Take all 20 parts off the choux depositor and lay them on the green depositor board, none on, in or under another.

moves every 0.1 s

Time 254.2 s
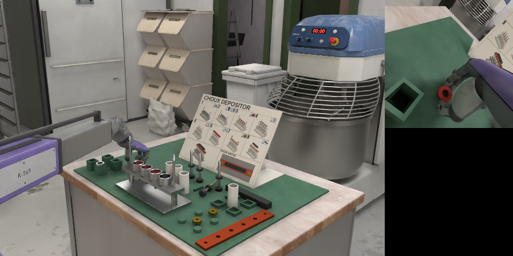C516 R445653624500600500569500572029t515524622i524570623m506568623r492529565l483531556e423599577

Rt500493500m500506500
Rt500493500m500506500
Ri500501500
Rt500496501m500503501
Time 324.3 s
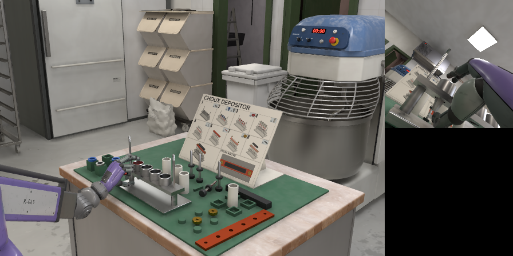C516 R448637579572526564519403517076t515502622i524593622m506593623r492531578l482532570e404639518

R505505503507500493500
R508501506t500502500i500498501m500499500
R510499507i500499500m500500499
R509499506t500506500i499497501m500497500r500499498l501500499
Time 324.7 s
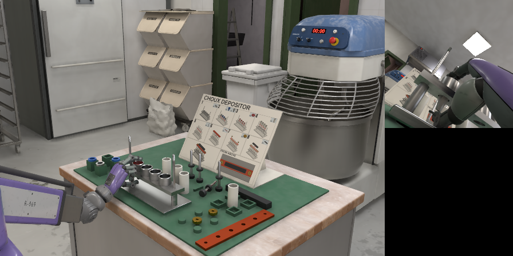C516 R451639582574517565513401511073t515504622i524592622m506593623r492531578l482532570e407644522

R504498502502500498500t500511500i499495501m500495500r500499496l501499496
R499497499504500496500t500512499i499494501m500494500r500499496l502499496
R497496497505500495500t500496500i500498500m500498500r500501502l500500503
R497496497505500494500i501497500m500497500
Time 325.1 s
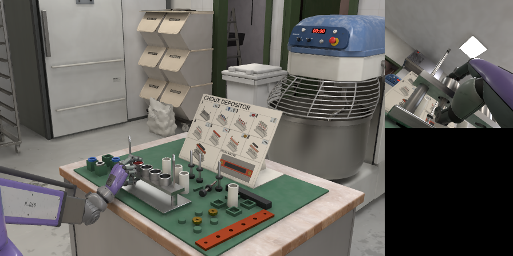C516 R451637582574510566508401506063t515509622i523587623m506588623r492531577l482531568e409646523

R498496497504500495500m500495500
R499497497504500496500i500496500l500501501
R499497497i500496500m500495500
R500496498i500496500m500496500
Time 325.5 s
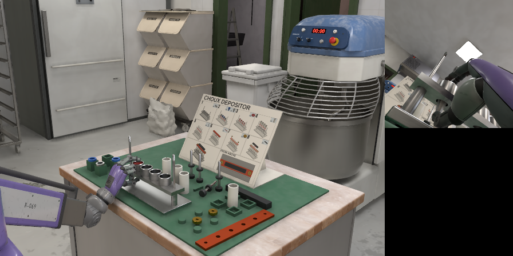C516 R450636581575504566503400502063t515504622i524582623m506582623r492532579l482532570e409649524

R501494499t500502500i500501500m500499500
R501493499t500507500i499500500m500499500r500499498
R501494499t500512499i499498500m500497499r500499496l501499497
R501494500t500513499i500495500m500495499l502499496
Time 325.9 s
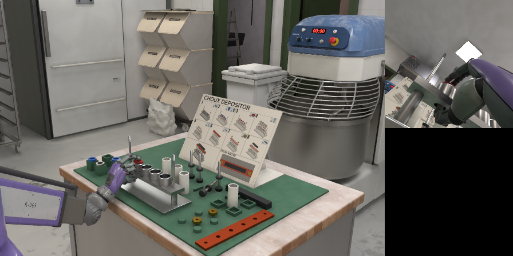C516 R450634581575504566503400502053t516512622i523580623m506579622r492531576l482532569e409647524

R501494500i500496500r500499496
R502495501t500510499i500494500m500493499r500499496l502499496
R503496501i500494500m500492499r500499496l501499496
R503497502t500512498i500494499m500492499r500499496l501499496
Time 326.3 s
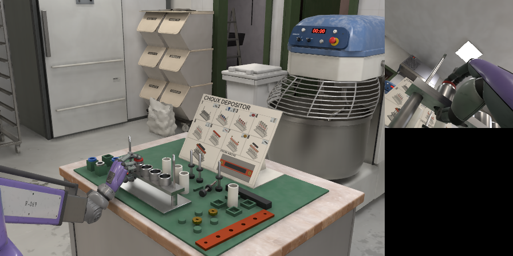C516 R451633582575504566503400502048t515513622i523577623m506576622r492530572l483530563e410646524

R503498501t499503500i500503500m500504501r499501503l499502507
R504499501499500501500r499501503l499502508
R503499501497500503500t499504500m500504501r500501503
R502499501497500504500m500501500r500501502
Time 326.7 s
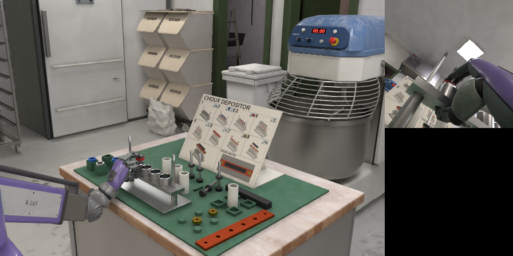C516 R452633583575507566505400505051t514514622i523580623m506580624r492531576l482532569e410645525

R502500500496500504500t500504500r500500502l500501502
R502501500496500504500t501502499i500501499m500501499
R501502499
R500502499t500500499i501503500m500502500
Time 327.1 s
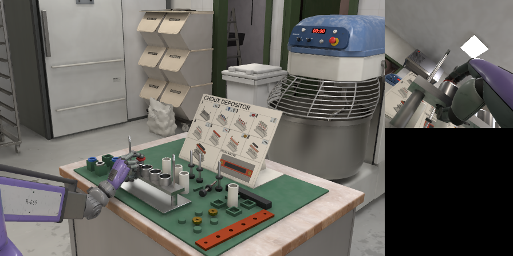C516 R452634583574513566510401509051t515516622i523582622m506582623r491531579l482532571e410642524

R500502499t500498500m500502500
R500502500
R502502501t500495501i500502500m500502500
R503502502
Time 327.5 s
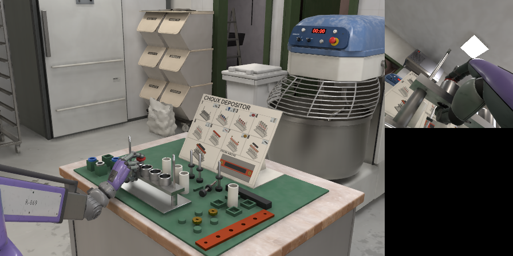C516 R453635584574513566509401508059t515512622i524586623m506585623r491531578l482532571e410643524

R504501502499500501500t500497500m500501500
R503500501i499499500
R503499501499500502500
R502497501499500502500m500499500
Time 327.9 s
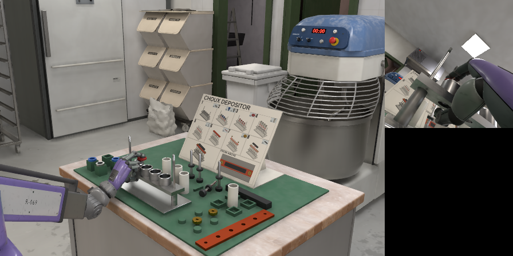C516 R453635584574515566511401510061t515510622i524586623m506586623r492531577l481532570e410642525

R502496500499500502500
R501495499498500502500t500498500i500501500m500501500
R500496498498500502500t500494500i500505500m500505500r500501502
R497496496497500504500t500492500i500507499m500507500r500500501
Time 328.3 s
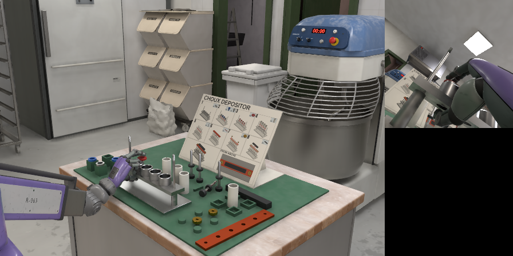C516 R453634584574519565514402513067t515506622i523589623m506589623r491531579l481532571e410640524

R493496492493500508500
R489495489489500512500r500500499
R488495488487500515500
R491494489486500515500
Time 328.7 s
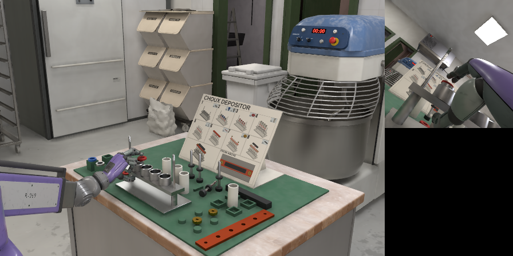C516 R449633580569540561530408526076t515502622i523593622m506593623r492531578l482532571e405630519

R494492493486500515500
R497491496486500515500
R501490500487500515500
R504490502487500514500
